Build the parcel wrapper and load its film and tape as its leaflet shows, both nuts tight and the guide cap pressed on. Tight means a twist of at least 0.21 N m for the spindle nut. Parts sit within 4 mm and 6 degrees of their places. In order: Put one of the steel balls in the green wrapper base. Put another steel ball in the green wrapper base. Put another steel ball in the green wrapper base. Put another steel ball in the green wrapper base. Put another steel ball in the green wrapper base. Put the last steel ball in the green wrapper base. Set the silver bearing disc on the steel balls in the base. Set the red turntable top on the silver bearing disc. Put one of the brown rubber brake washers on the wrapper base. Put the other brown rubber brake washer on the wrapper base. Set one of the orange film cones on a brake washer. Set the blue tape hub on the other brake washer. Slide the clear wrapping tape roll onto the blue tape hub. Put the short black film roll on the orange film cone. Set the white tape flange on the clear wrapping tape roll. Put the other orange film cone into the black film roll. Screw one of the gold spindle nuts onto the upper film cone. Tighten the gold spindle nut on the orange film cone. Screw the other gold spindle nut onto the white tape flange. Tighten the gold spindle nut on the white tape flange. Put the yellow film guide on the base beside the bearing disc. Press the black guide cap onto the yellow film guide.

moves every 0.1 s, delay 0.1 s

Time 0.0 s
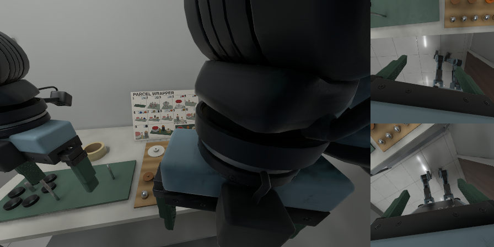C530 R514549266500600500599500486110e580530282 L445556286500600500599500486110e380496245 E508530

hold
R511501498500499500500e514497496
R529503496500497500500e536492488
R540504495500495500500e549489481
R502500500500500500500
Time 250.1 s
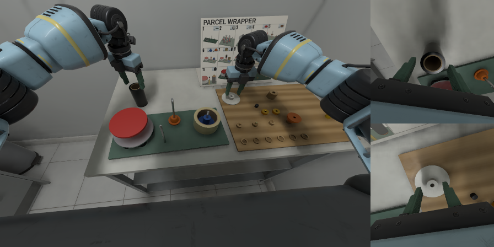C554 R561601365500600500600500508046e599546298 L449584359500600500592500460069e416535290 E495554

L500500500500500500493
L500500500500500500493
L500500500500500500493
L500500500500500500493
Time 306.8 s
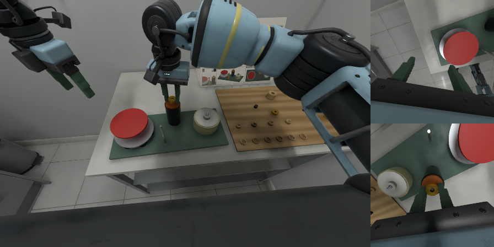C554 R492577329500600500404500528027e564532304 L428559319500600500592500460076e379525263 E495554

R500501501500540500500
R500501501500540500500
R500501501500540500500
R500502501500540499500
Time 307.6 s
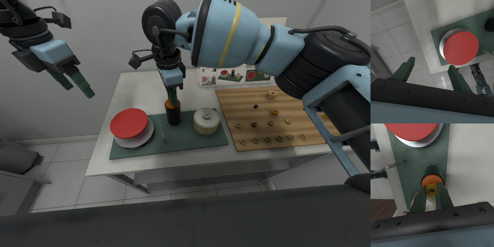C554 R492577329500600500468500595027e564531304 L428559319500600500592500460076e379525263 E495554

R500501501500500500500
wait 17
R500500500500500500515
hold
hold
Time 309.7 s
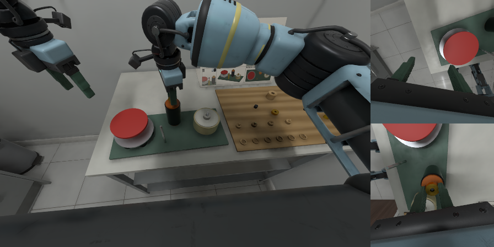C554 R492577329500600500469500595035e564531304 L428559319500600500592500460076e379525263 E495554

hold
R500500500
hold
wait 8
R500500500500493500500
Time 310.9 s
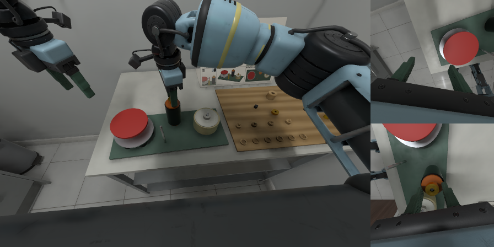C554 R492577329500600500468500595042e564531304 L428559319500600500592500460076e379525263 E495554

R500500500500481500500
R500500500500472500500
R500500500500469500500
R500500500500469500500
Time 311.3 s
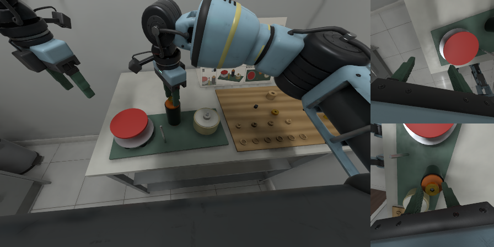C554 R492577329500600500437500577042e564532304 L428559319500600500592500460076e379525263 E495554

R500500500500469500500
R500500500500469500500
R500500500500469500500
R500500500500469500500
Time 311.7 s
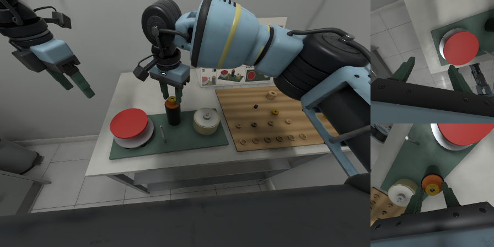C554 R492577329501600500409501540042e564532304 L428559319500600500592500460076e379525263 E495554

R499500500500469500500
R499500500500470500500
R500500500500470500500
R500500500500469500500
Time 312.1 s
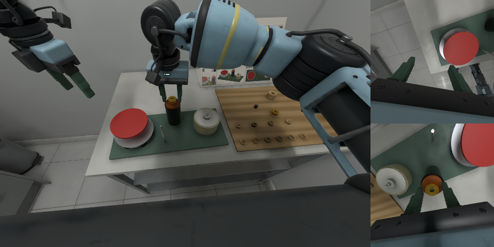C554 R492577329501600500400501496042e564533304 L428559319500600500592500460076e379525263 E495554

R500500500500469500500
R500500500500469500500
R500500500500469500500
R501500500499469500500
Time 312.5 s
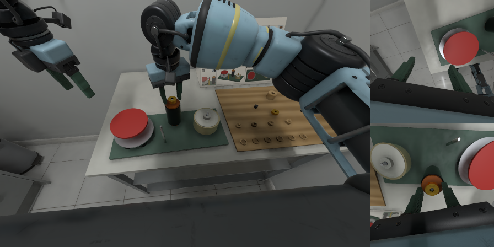C554 R492577329500600500413501451042e564533304 L428559319500600500592500460076e379525263 E495554

R501500500499469500500
R500501500500470500500
R500500500500470501500
R500500500500469501500
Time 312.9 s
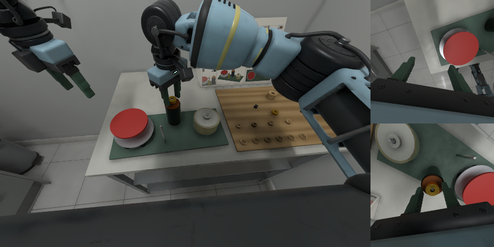C554 R492577329500600500444500417042e564533304 L428559319500600500592500460076e379525263 E495554

R500500500500469500500
R500500500500469500500
R499500499500469500500
R500500500500469500500
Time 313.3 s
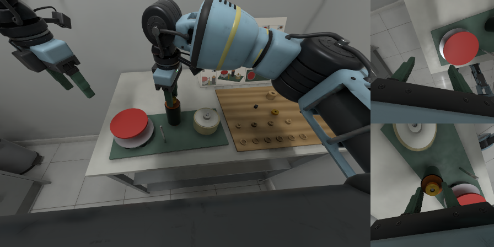C554 R492577329500600500487500401042e564534304 L428559319500600500592500460076e379525263 E495554

R500500500500469500500
R500500500500469500500
R500500500500476500500
R500500500500489500500
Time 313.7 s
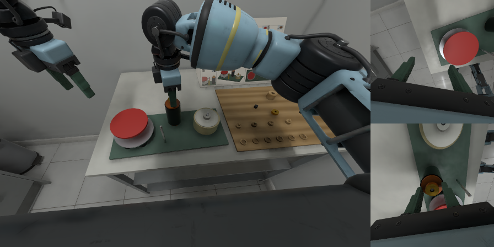C554 R492577329500600500530500405042e564534304 L428559319500600500592500460076e379525263 E495554

hold
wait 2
R500500501
hold
hold
